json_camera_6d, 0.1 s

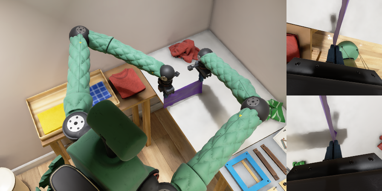R 354 -99 1857, 4 58 81, -46 -71 53, 2. L 132 0 1797, 3 58 82, 46 71 -53, 2. Base. Camera 1620, -4 -57 -82
{"right": {"position": [0.354, -0.099, 1.857], "rotation": [-0.887, 0.393, -0.241, -0.460, -0.714, 0.529], "gripper": 0.002}, "left": {"position": [0.132, 0.000, 1.797], "rotation": [0.886, -0.395, 0.243, 0.462, 0.714, -0.525], "gripper": 0.002}, "base": [0.000, 0.000, 0.000]}

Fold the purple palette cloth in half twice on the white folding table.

{"right": {"position": [0.353, -0.100, 1.857], "rotation": [-0.887, 0.395, -0.240, -0.460, -0.713, 0.529], "gripper": 0.001}, "left": {"position": [0.132, 0.000, 1.797], "rotation": [0.886, -0.396, 0.243, 0.463, 0.714, -0.526], "gripper": 0.001}, "base": [0.000, 0.000, 0.000]}
